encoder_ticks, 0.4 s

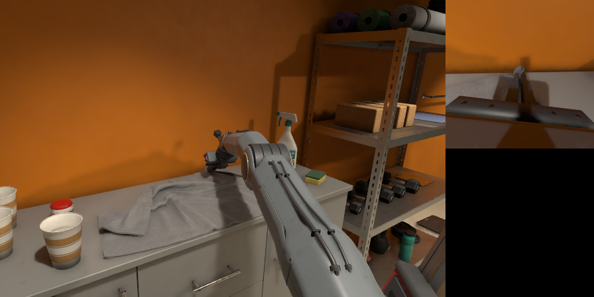R joints 70 72 32 23 29 -30, 463 -957 881, 43 -64 -64, -83 -56 1, 7. Torso joints 548. Camera 190 274 1349, 17 -94 -28, -98 -19 3
2848,2871,2407,2310,2373,1705,7,548

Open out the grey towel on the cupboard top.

2859,2812,2468,2335,2378,1672,8,548
